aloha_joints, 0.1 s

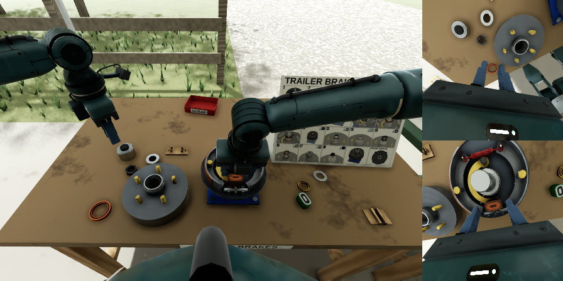R joints 99 27 -108 115 79 -74 90, 412 -67 933, 21 0 -98, -1 -100 0, 58. L joints 101 53 -97 102 97 -90 0, 464 253 1013, 0 0 -100, -75 -66 0, 25. Torso joints 406. Base. Head 0 44. Camera 111 0 1337, 72 0 -70, 0 -100 0
[1.763, 0.923, -1.694, 1.773, 1.690, -1.577, -0.003, 0.23, 1.722, 0.475, -1.883, 2.013, 1.373, -1.292, 1.578, 0.53, 0.406, 0.000, 0.000, 0.000, 0.001, 0.769]

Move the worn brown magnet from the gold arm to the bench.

[1.762, 0.923, -1.694, 1.772, 1.690, -1.576, -0.003, 0.23, 1.678, 0.468, -1.908, 1.999, 1.317, -1.265, 1.591, 0.53, 0.406, 0.000, 0.000, 0.000, 0.001, 0.769]
